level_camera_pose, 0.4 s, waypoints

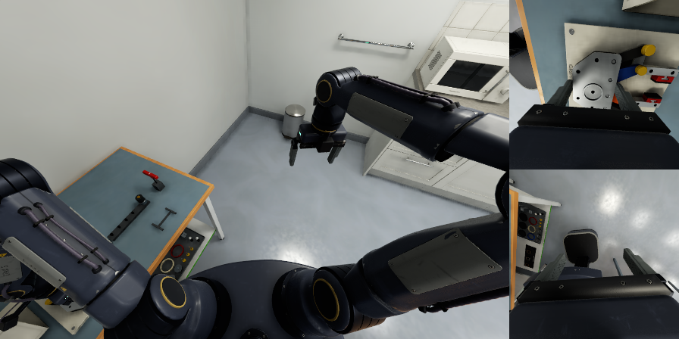R 173 404 362, 0 100 0, 100 0 8, 110. L -581 729 60, 1 100 -1, -90 1 43, 80. Base. Camera 774, 0 78 63, 100 0 0
R543601340500600500600500508110 L355682265501600499410501543080 B500500500

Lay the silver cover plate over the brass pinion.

L355682265501600499410501543095
